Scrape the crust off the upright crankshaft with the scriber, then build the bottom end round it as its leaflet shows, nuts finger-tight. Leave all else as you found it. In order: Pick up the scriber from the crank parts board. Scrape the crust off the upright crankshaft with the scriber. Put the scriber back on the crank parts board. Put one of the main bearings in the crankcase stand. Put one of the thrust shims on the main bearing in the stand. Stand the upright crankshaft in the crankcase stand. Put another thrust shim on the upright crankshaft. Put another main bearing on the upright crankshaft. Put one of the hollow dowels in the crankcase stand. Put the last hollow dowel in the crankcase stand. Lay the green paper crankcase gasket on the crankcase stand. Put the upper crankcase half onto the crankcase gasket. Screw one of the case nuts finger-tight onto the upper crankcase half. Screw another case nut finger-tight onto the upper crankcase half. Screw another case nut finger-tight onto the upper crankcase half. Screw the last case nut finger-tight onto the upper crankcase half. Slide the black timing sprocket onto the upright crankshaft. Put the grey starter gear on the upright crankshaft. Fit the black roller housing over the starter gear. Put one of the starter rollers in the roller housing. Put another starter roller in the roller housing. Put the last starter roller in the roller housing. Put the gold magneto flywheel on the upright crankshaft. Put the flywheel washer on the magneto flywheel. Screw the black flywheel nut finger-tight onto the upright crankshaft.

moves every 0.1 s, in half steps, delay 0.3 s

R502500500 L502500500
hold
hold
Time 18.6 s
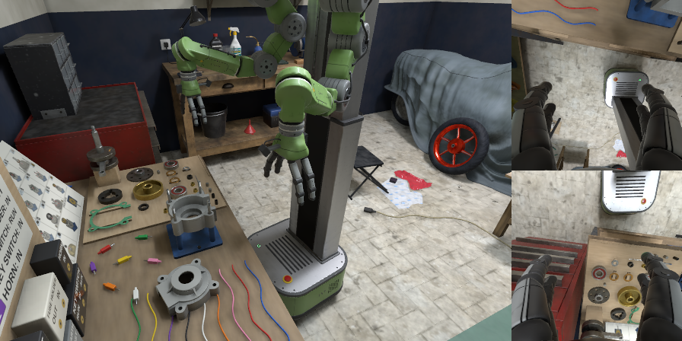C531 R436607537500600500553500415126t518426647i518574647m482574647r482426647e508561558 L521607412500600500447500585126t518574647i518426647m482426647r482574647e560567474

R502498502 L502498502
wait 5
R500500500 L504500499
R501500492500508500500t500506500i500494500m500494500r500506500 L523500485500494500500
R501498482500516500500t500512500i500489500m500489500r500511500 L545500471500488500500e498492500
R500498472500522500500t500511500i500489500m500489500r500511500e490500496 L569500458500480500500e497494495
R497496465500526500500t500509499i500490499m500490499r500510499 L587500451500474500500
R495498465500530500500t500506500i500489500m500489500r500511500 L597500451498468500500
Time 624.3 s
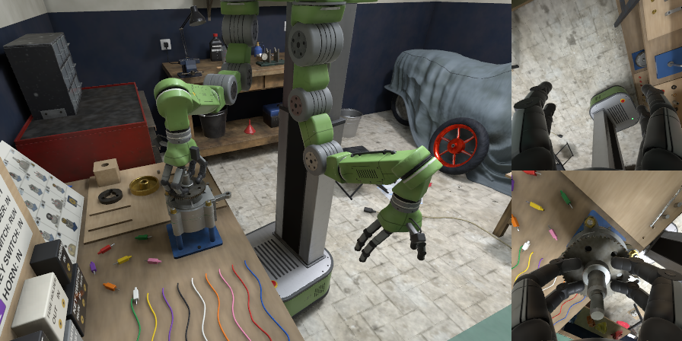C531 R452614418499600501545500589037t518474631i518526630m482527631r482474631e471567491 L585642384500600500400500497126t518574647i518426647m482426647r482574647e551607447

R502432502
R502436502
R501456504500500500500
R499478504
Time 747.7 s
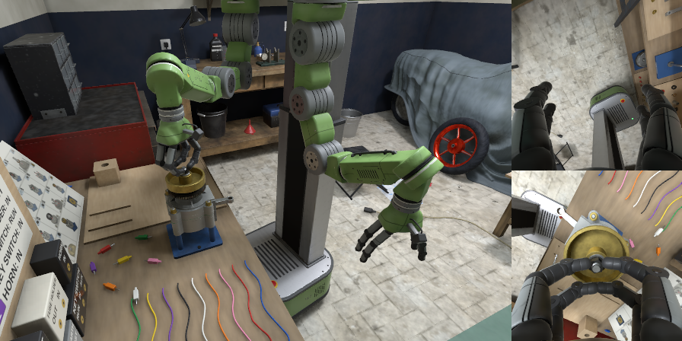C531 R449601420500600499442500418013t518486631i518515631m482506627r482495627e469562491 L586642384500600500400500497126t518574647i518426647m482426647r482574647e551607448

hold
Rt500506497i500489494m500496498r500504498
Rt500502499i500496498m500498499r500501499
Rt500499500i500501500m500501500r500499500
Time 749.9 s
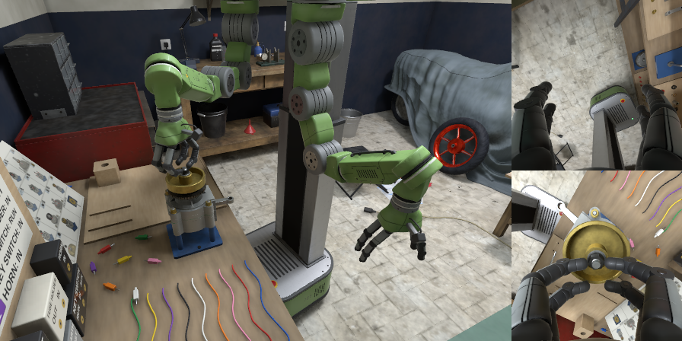C531 R447601419500600500467500406021t518482631i518518630m482518631r482482630e469560491 L585642384500600500400500497126t518574647i518426647m482426647r482574647e551607448

R503498494498448500500
hold
hold
hold
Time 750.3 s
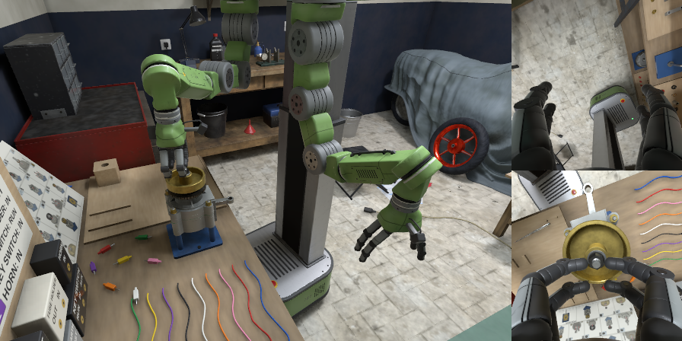C531 R447601417500600500517500402021t518482631i518518630m482518631r482482630e469556490 L585642384500600500400500497126t518574647i518426647m482426647r482574647e551607448

R499498504500500500500t500505500i500495500m500495500r500505500
hold
Rt500505500i500495500m500495500r500505500
R502498502t500499500i500501500m500495500r500505500
R502498502500502500500t500502498i500494497m500496498r500504498
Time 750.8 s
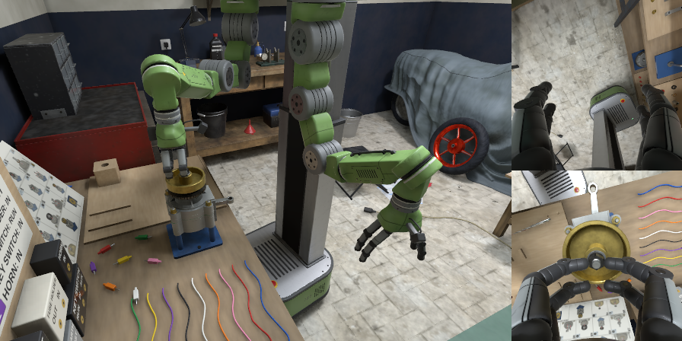C531 R447601417500600500521500402016t518484631i518516631m482516631r482484630e469556490 L585642384500600500400500497126t518574647i518426647m482426647r482574647e551607448

R501500504500504500500t500509494i500484491m500487492r500512492
R501498508500528500500t500515490i500477485m500481486r500519486
R499500514500568500500r500516489
R501500518500596500500t500517489i500475484m500484490r500516490
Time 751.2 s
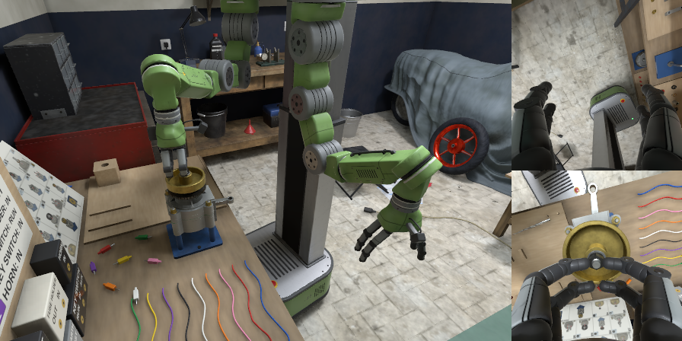C531 R447601417500600500520500402014t518485630i518515630m482510629r482490629e469555490 L585642384500600500400500497126t518574647i518426647m482426647r482574647e551607448

R504500521500608500500
R505502519500610502500t501516490m500485491r500514492
R503504517502610500500t501514491i500476484m500487492r500513492
R503502519502608500500t500511493i500479487m500489493r500511494
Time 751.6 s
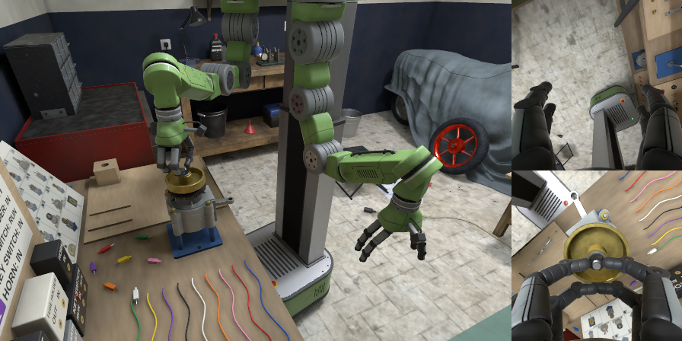C531 R448601419501600499471500404015t518485631i518516632m482506627r482494626e469559491 L585642384500600500400500497126t518574647i518426647m482426647r482574647e551607448

R504502521500608500500t499510494i500482489m500491494r500509495
R502502523500586500500t500504497i500488493m500493496r500507496
R498502522500546500500t500502498i500492495m500495497r500504498
Rt500501499i500495497m500497498r500503499
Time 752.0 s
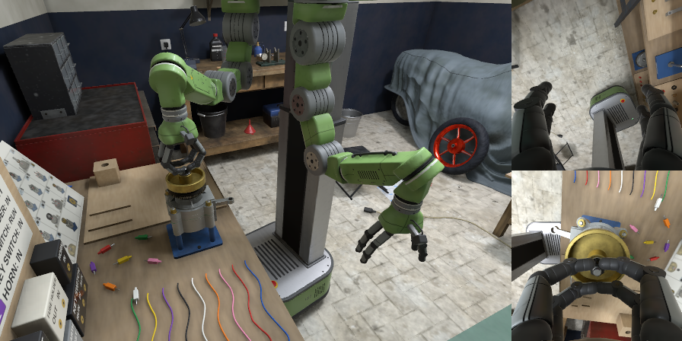C531 R451601420500600500413500451004t519491628i518510630m482506627r482494627e470564491 L586643383500600500400500497126t518574647i518426647m482426647r482574647e551607448

Rt500503500i500494498m500496499r500504500
Ri500495498
Rt500502500i500496499m500497499r500502500
Rt500497500i500502499m500503500r500496500
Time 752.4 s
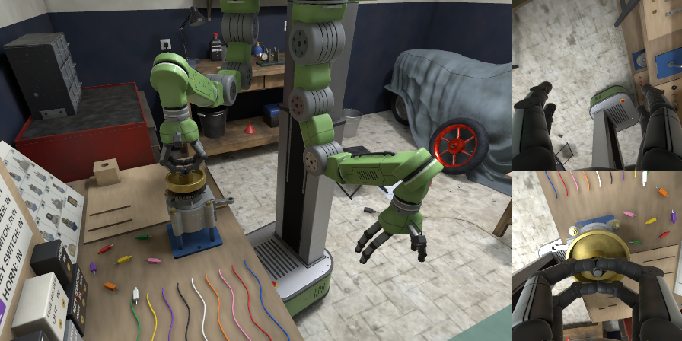C531 R452601420500600500402500479002t518491628i518508629m482506628r482494627e471566491 L585643383500600500400500497126t518574647i518426647m482426647r482574647e551607448

Rt500492501i500508501m500509501r500490501
Rt500491502i500510502m500511502r500489502
Rt500494501i500511502
Ri500511503
R486502522i500511503m500502500r500498500
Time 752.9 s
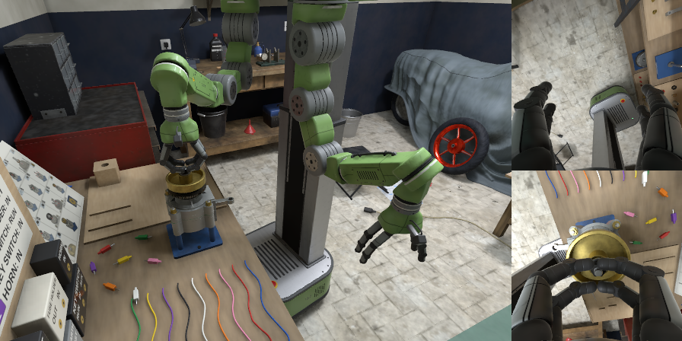C531 R452601420500600500402500479006t518488629i518509629m482510629r482490629e471566492 L585643383500600500400500497126t518574647i518426647m482426647r482574647e551607448

Ri500511503
Ri500512504
Ri500513504
Ri500514505
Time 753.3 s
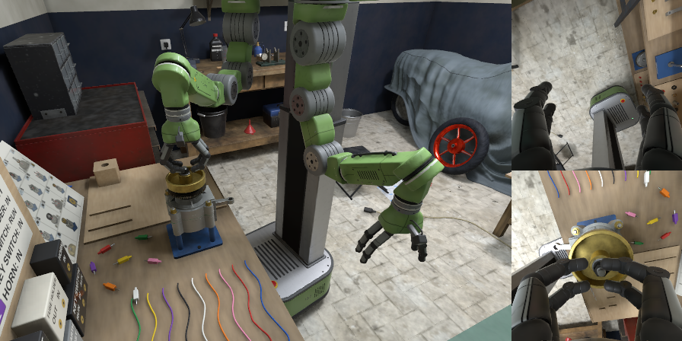C531 R453601420500600500402500478015t518482630i518513628m482518631r482482631e471566492 L586643383500600500400500497126t518574647i518426647m482426647r482574647e551607448

Ri500515505
Ri500516505
Ri500516505
Ri500517506
R487502518i500517506
R492502513i500517506e500494498 Le503502492
R496502511
Ri500496499
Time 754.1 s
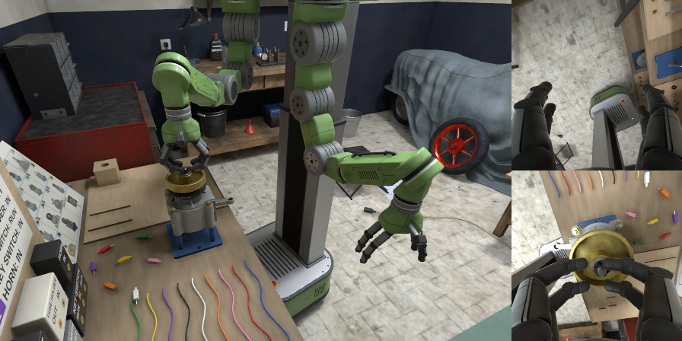C531 R453601420500600500403500478018t518482630i518516629m482518631r482482631e471566492 L586643383500600500400500497126t518574647i518426647m482426647r482574647e551607448

Ri500489497
Ri500489497
Ri500493498
hold
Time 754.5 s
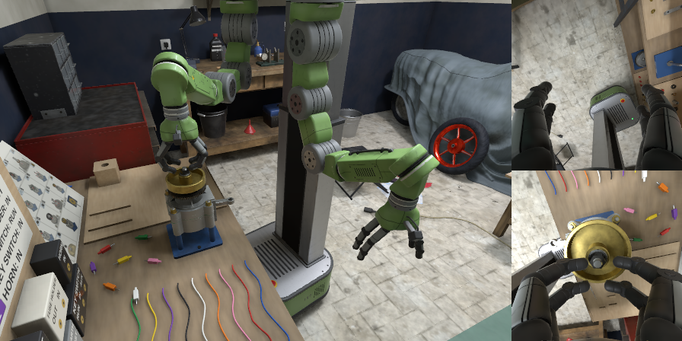C531 R451601423500600499402500479030t518482630i518527634m482518631r482482631e471566492 L584641385500600499400500498126t518574647i518426647m482426647r482574647e551607448

Ri500498499
R497498508i500498499
hold
hold
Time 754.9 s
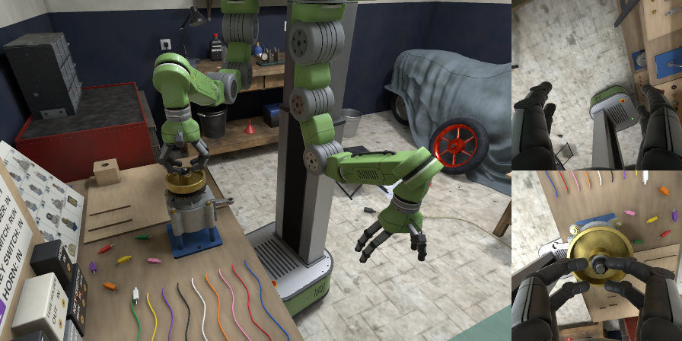C531 R452601421500600500402500479022t518482630i518519631m482518631r482482631e471566491 L585642384500600500400500497126t518574647i518426647m482426647r482574647e551607447

hold
R497498506500494500500
R492498511500482500500i500498499
R486498508500450500500
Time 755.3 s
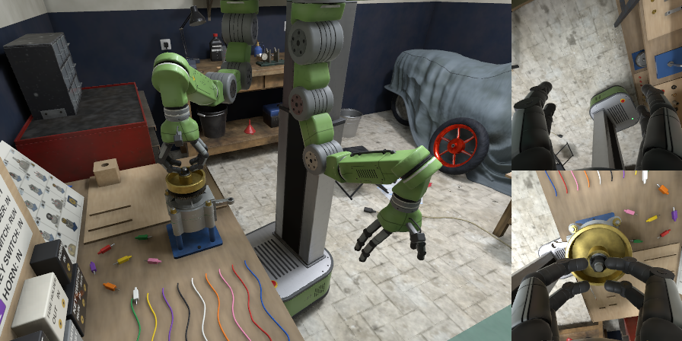C531 R452601421500600500402500479021t518482630i518519631m482518631r482482631e471566492 L585642384500600500400500497126t518574647i518426647m482426647r482574647e551607448

R486500501500420500500
R489498496500404500500
R489498492500402500500i500501500
R492498488500400500500
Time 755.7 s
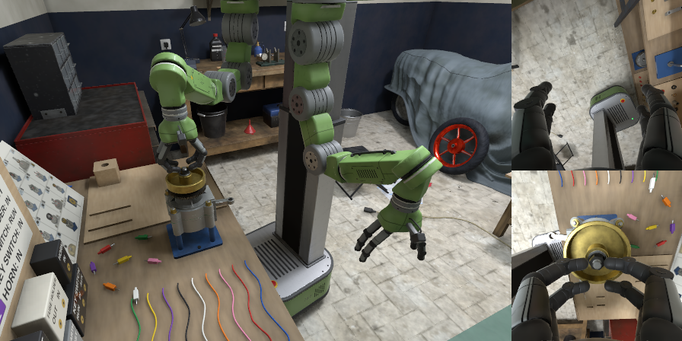C531 R450601422500600500410500456020t518482630i518517630m482518631r482482631e470565492 L585642384500600500400500497126t518574647i518426647m482426647r482574647e551607448

R494500489498402500500i500501501
R498498489498402500500e499472494 Le500502498
R500498490498402500500
R502496488498400502500
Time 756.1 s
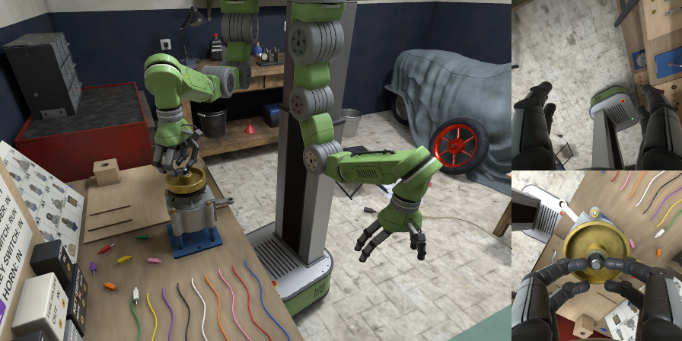C531 R448601420500600500461501408020t518482630i518518630m482518631r482482631e469561491 L585642384500600500400500497126t518574647i518426647m482426647r482574647e551607448

R504496489500402502500
R506498489500402500500
R510498490500402500500
R512500492500400500500e504500491
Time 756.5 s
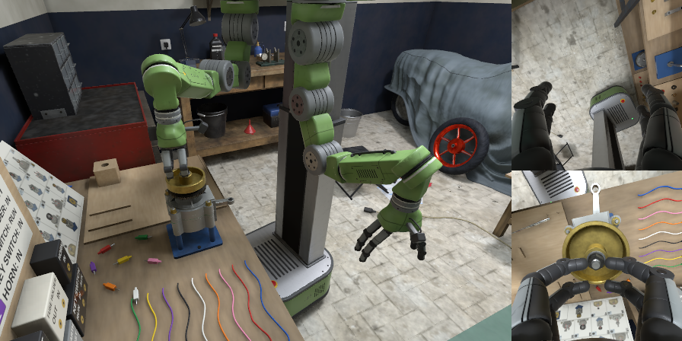C531 R448601417500600500531500405021t518482630i518518631m482518631r482482631e469555490 L585642384500600500400500497126t518574647i518426647m482426647r482574647e551607447

R513498494498408500500
R510498500498442500500
R504498503500476500500
R501498504500496500500
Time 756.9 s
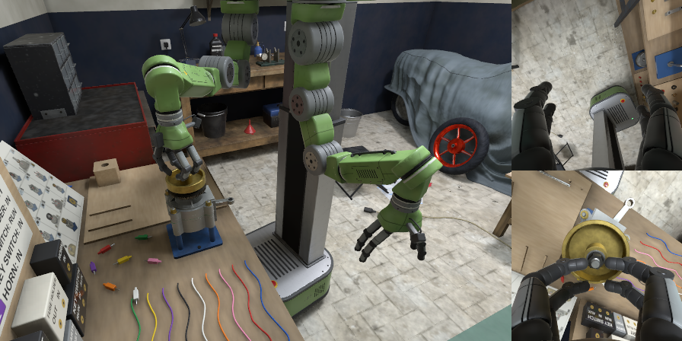C531 R449601414500600500586500448021t518482630i518518631m482518631r482482631e470552488 L585642384500600500400500497126t518574647i518426647m482426647r482574647e551607447

hold
hold
hold
hold
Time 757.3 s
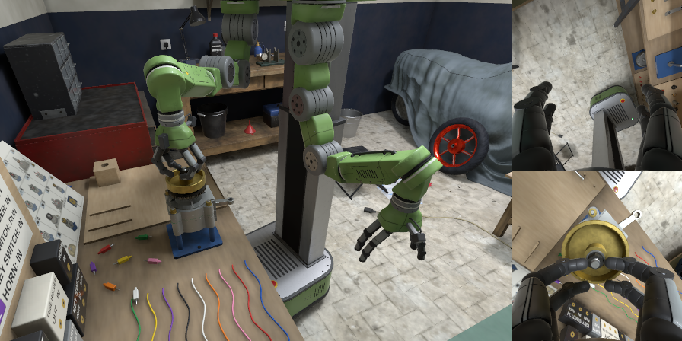C531 R450601414500600500594500465021t518482630i518518631m482518631r482482631e470552487 L585642384500600500400500497126t518574647i518426647m482426647r482574647e551607447

R502500502
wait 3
R497498504i500495500m500495500r500505500
hold
R497498504i500495500m500495500r500505500
Ri500500499m500495500r500505500
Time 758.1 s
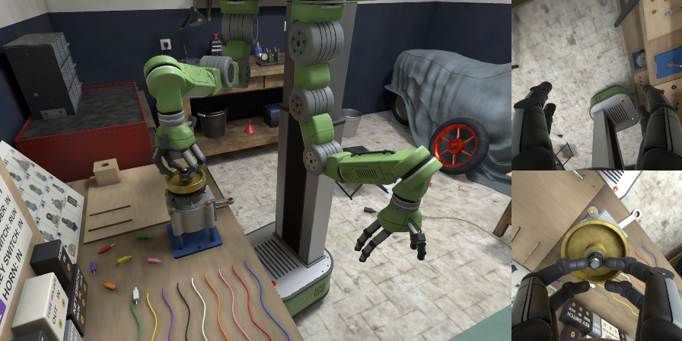C531 R450601414500600500593500464021t518482630i518518631m482518631r482482631e470552487 L585642384500600500400500497126t518574647i518426647m482426647r482574647e551607447

R499498504500504500500t500502499i500496497m500497498r500503498
R497498504500512500500t500508496i500488493m500490494r500509494
R493498507500546500500t500513493i500480487m500483488r500516488
R488500510500582500500t500511495i500482490m500487492r500513492
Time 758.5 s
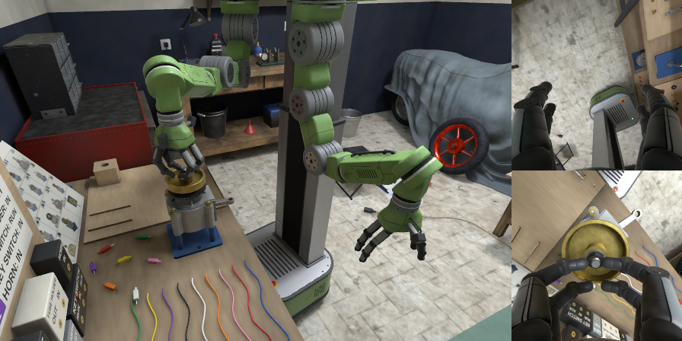C531 R450601414500600500593500464017t518482630i518515631m482512631r482488631e470552487 L585642384500600500400500497126t518574647i518426647m482426647r482574647e551607447

R487500514500600500500t500514493i500479488m500489494r500512494
R491502517500598500500t500515492i500478487m500488493
R497504514500564500500t500515490i500476485m500487492r500513492
R504504511500526500500t500515491i500476485m500485491r500515491
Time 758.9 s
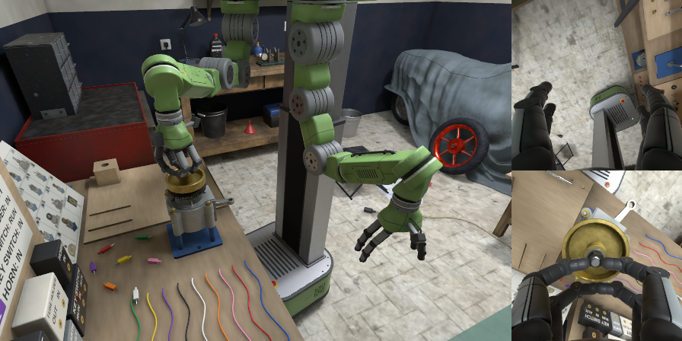C531 R449601414500600500578500437016t518483631i518515630m482505626r482494626e469554487 L585642384500600500400500497126t518574647i518426647m482426647r482574647e551607447

Rt500514492i500478486m500486492r500513492
Rt500512493i500479488m500488493r500512493
Rt500509495i500484492m500491495r500509495
Rt500503498i500494497m500497498r500503498
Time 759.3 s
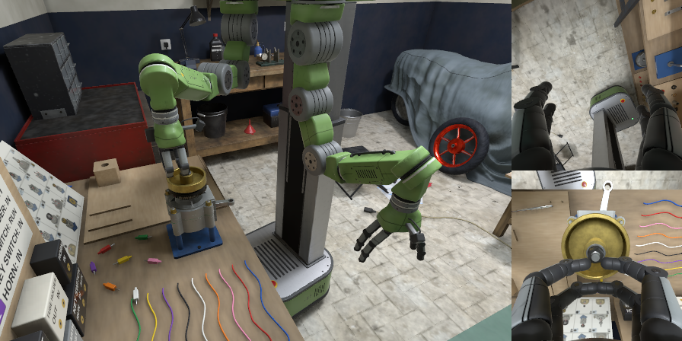C531 R446601416500600499541499409012t518486630i518513631m482506627r482495627e468557488 L585642384500600500400500497126t518574647i518426647m482426647r482574647e551607447

Rt500499500i500501500m500501500r500500499
Rt500498500i500502500r500499500
Rt500497500i500502500m500502500r500498500
Rt500497500i500502500r500498500
Rt500495500i500504500m500507500r500493500
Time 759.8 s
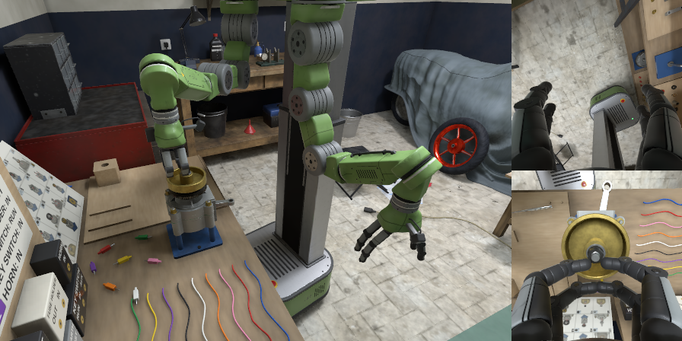C531 R446601416500600499540500409012t517486630i518514631m482506628r482494628e468558488 L585642384500600500400500497126t518574647i518426647m482426647r482574647e551607447

Rt501497500i500505499m500508501r500492501
Rt501500500i500503499m500508502r500492502
Rt501502500i500499500r500495502
Rr500497502
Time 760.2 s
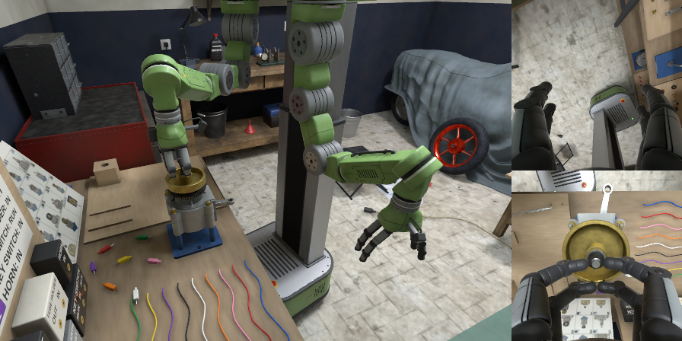C531 R448601416500600500541500409020t517481630i518517631m482509628r482491628e469558488 L585642384500600500400500497126t518574647i518426647m482426647r482574647e552607447

hold
Rm500501501
R502498502
hold
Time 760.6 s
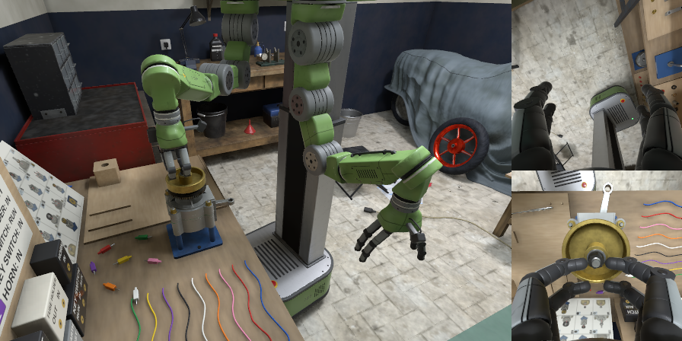C531 R447601416500600500541500409022t519481630i518519631m482517630r482483630e469558488 L585642384500600500400500497126t518574647i518426647m482426647r482574647e551607447

R502496502t500498500i500503500m500503500r500497500
R501480504t500492500i500508500m500509500r500491500
R499458506t500487500i500513500m500514500r500486500
R496438513t500486505i500517507m500517507r500483507
R487430528t500488508i500513508m500512508r500487508
R466446555m500507506r500493506
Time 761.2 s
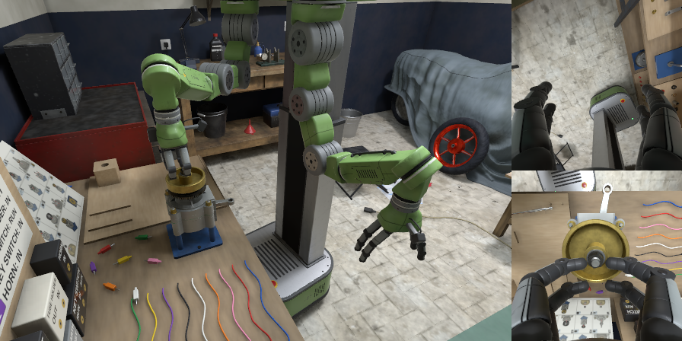C531 R447600416500600500541500409027t519478631i518521631m482521631r482479631e469557488 L585642384500600500400500497126t518574647i518426647m482426647r482574647e551607447

R445472577m500502502
R433494589e479492559
R430506591
R429512589
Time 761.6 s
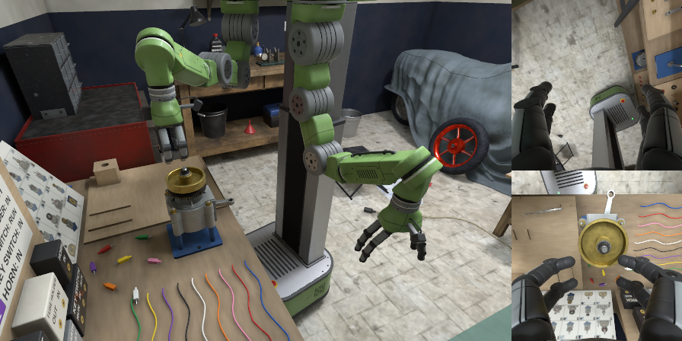C531 R444588421500600499541499409060t519462638i518538638m482538638r482462638e467550492 L585642384500600500400500497126t518574647i518426647m482426647r482574647e551607447

R432516585
R434518583e480522543
R437518580e481526537
R447512568
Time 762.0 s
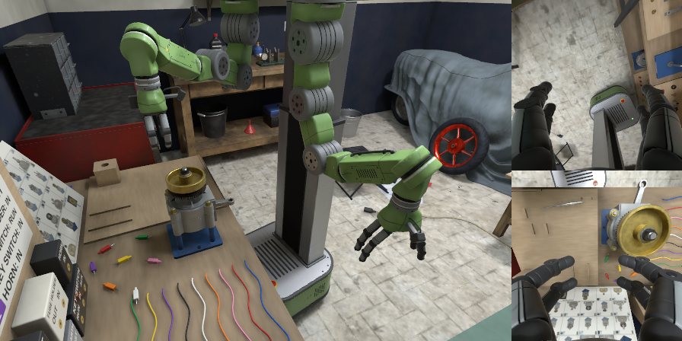C531 R430588439500600498541499409061t519462639i518538639m482538639r482462639e463550505 L585642384500600500400500497126t518574647i518426647m482426647r482574647e551607447

R460508554
R478504533
hold
hold
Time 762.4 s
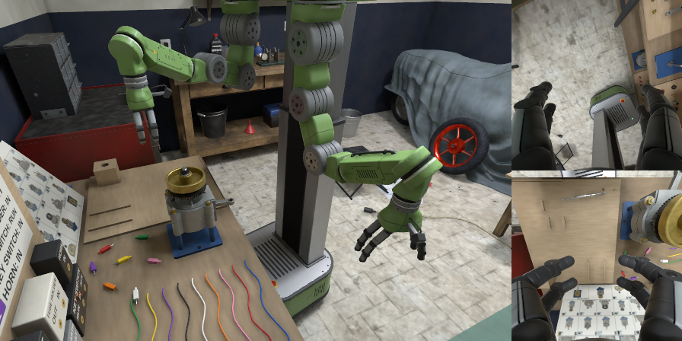C531 R417591454500600499541499409061t519462639i518538639m482538639r482462639e460555514 L585642384500600500400500497126t518574647i518426647m482426647r482574647e552607447

hold
hold
hold
hold
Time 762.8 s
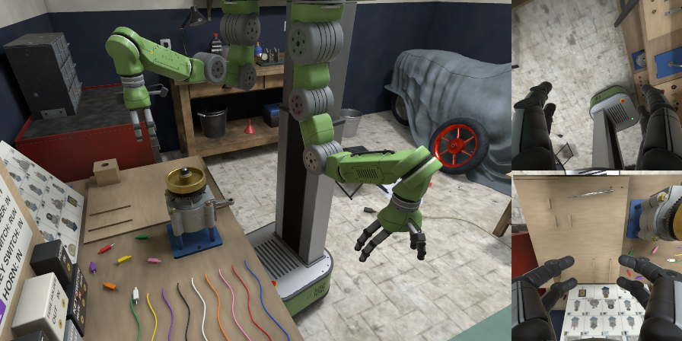C531 R414591458500600499541500409061t519462639i518538639m482538639r482462639e459555515 L585642384500600500400500497126t518574647i518426647m482426647r482574647e552607447

hold
hold
hold
hold
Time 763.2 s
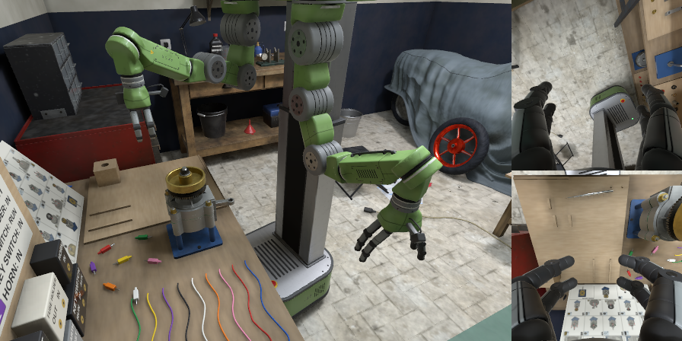C531 R414592458500600500541500409061t519462639i518538639m482538639r482462639e459555515 L585642384500600500400500497126t518574647i518426647m482426647r482574647e551607447

hold
hold
hold
hold
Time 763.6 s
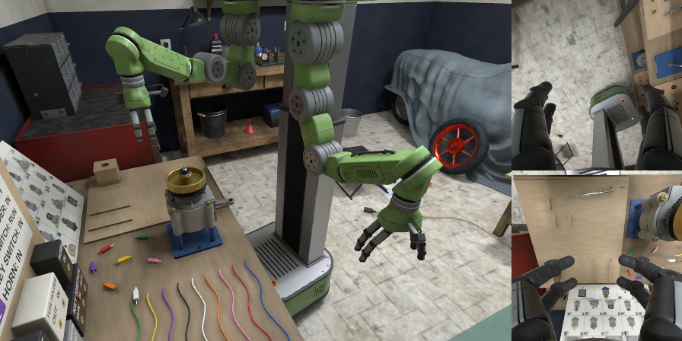C531 R414592458500600500541500409061t519462639i518538639m482538639r482462639e459555515 L585642384500600500400500497126t518574647i518426647m482426647r482574647e551607447

done
